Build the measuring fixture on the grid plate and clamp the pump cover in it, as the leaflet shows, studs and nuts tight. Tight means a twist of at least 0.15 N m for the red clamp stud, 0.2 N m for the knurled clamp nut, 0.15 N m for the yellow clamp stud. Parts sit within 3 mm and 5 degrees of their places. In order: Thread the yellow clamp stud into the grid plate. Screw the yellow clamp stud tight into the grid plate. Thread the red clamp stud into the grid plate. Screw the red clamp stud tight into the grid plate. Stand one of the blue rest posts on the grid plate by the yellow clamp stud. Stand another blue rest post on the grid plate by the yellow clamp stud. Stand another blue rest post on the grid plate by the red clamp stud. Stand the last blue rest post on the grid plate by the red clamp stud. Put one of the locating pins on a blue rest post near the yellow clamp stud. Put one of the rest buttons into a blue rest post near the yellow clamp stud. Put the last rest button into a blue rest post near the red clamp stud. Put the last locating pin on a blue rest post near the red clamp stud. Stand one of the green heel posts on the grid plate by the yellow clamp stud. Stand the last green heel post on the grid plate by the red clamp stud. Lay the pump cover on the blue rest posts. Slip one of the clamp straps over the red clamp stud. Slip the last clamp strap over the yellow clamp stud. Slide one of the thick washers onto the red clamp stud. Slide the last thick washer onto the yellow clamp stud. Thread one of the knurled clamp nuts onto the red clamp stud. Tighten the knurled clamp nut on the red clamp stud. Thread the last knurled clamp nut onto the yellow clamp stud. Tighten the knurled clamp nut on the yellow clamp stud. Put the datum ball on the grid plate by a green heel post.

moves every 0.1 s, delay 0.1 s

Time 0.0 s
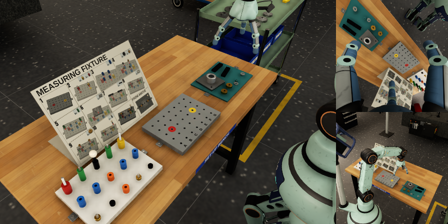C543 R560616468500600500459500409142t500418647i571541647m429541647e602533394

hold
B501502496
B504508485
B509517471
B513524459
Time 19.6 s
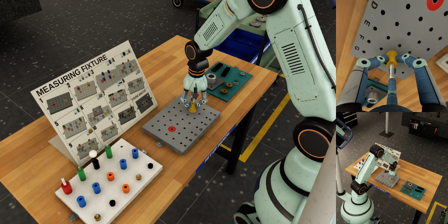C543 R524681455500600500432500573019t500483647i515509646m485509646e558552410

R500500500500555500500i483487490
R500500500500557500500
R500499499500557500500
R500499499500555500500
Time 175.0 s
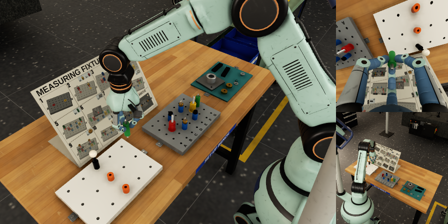C543 R467654400499600500400499495015t500484645i514507646m487507646e541551382

R542509531500509500500
R540513531500508500500
R539517530501506499500
R535524526501503499500
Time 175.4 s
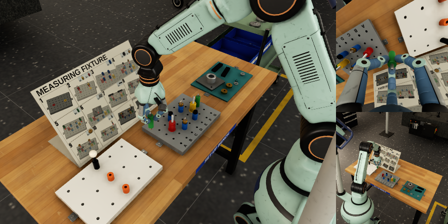C543 R485659413499600499400499508015t500484645i514507646m487507646e550546387

R531530522
R521531516500501499500
R509526507
R502517502
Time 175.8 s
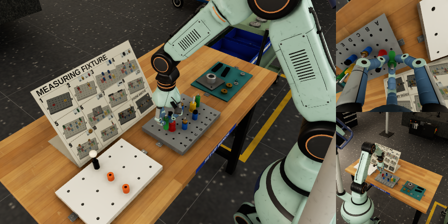C543 R497672422500600499401500510015t500484645i514507646m487507646e550548393

R501508500
hold
hold
hold
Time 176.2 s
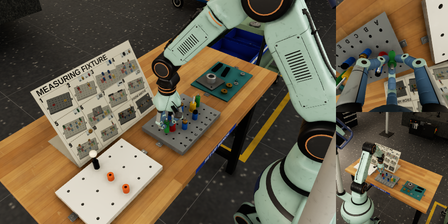C543 R497674422500600500401500510015t500484645i514507646m487507646e549549393

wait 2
R499501499
R499503499
R500504500
R501504500
R500504500
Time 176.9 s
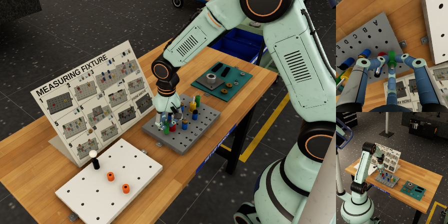C543 R497675421500600500401500510015t500484645i514507646m487507646e549549394

R500505500
R500505499
R501505499
R501504499
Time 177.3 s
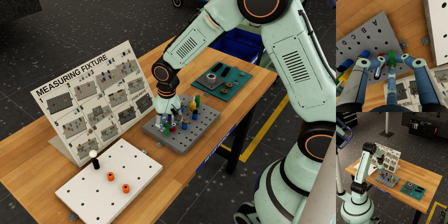C543 R497678421500600500401500510015t500484645i514507646m487507646e548550394

R500504500
R500504500
R500503500i489496495
hold
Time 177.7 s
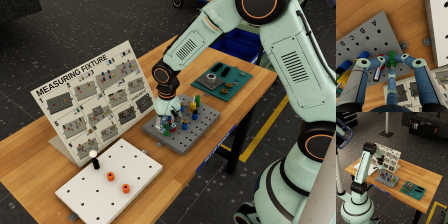C543 R497679421500600500401500510015t500485645i514508645m487507646e547551395

hold
Rt500503499i495498498m505497498
Rt500499500i500499500m501500500
R501500500t500498500i502501500m498501500
R501498500t500496500i504502500m497502500
R501489501t500489500i509506500m490506500
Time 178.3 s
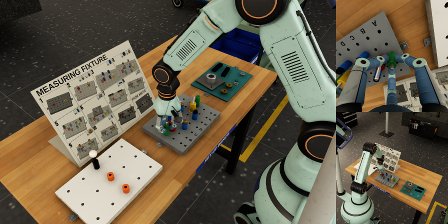C543 R497679421500600500401500510019t500482645i516508646m485509646e547551394

R502480505t500483501i515510501m484510500
R509474516i513508501m486508500
R517472529500499500500m492505500
R523478539500498500500t500497500
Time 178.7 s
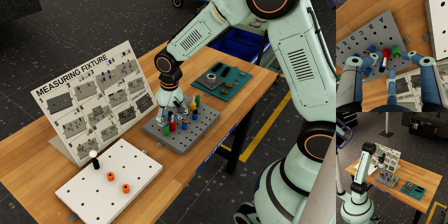C543 R501668428500600500400500510052t500466646i530517647m470517646e554546394

R525489544500497500500
R526495547500496500500
R527498546501495500500
R528500545501495499500
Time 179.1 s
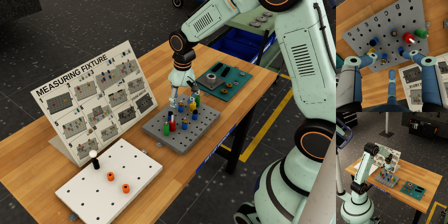C543 R511665445499600499400499505054t500465646i531518647m470518646e559546399

R528501546501495499500
R526502546500495500500
R526502546500495500500
R527502546501495499500
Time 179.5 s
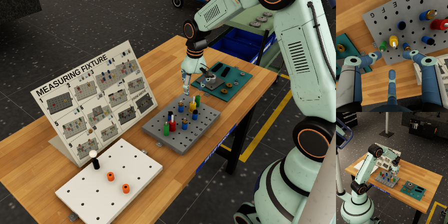C543 R523665465499600499400499497054t500465646i531518647m470518646e562549407

R527501545501495499500
R527500545501495500500
R528501545501496500500
R528504546501496500500
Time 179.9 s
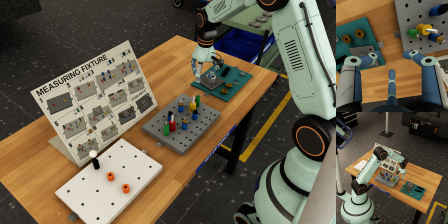C543 R537666487500600499401499489054t500465646i531518647m470518646e566556421

R526507545501497500500
R524515542
R522523538501499499500
R515527525
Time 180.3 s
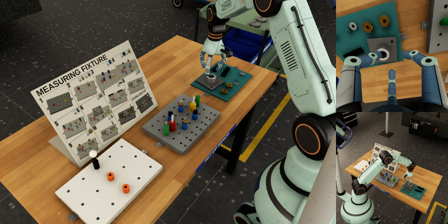C543 R548672505500600499401500485054t500465646i531518647m470518646e570566433

R507526512501500500500
R501517503
R500509500
hold
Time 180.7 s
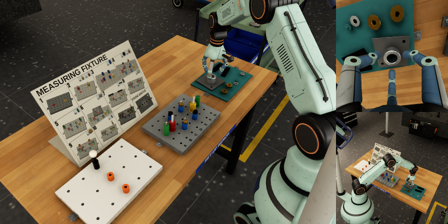C543 R550680508500600500401500485054t500465646i531518647m470518646e570571437

R500501499
hold
hold
R499500500
hold
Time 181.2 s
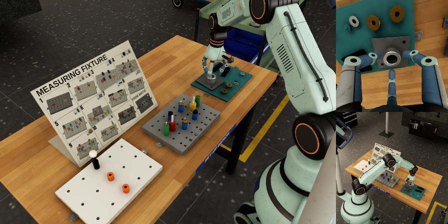C543 R550680508500600500401500485054t500465646i531518647m470518646e570571437

R500502500
R500508501
R499515501
R499515501
R500510500
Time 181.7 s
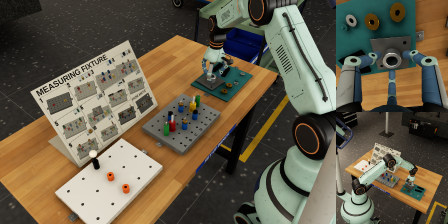C543 R550683508500600500401500485054t500465646i531518647m470518646e569573438

hold
hold
hold
Rt500504500i495497500m504498500
hold
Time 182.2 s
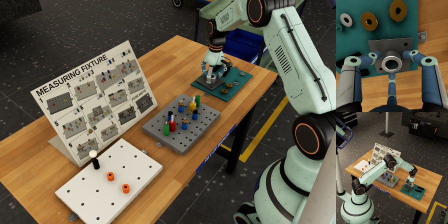C543 R550686508500600500401500485054t500465646i531518647m470518646e569574439

Rt500504500m504497500
Rt500504500i495497500m504497500
Rt500504500i495497500m504497500
Rt500504500m499500500
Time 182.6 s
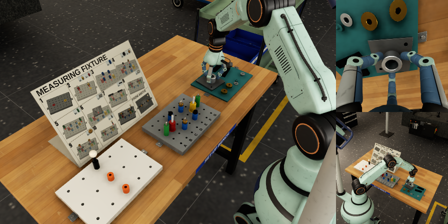C543 R550686508500600500401500485044t500470646i526515647m473515647e569574439

Rt500504499i494496498m506496498
Rt500513495i482490491m519489492
Rt500522490i472484483m529483484
Rt500524489i470483482m531483482
hold
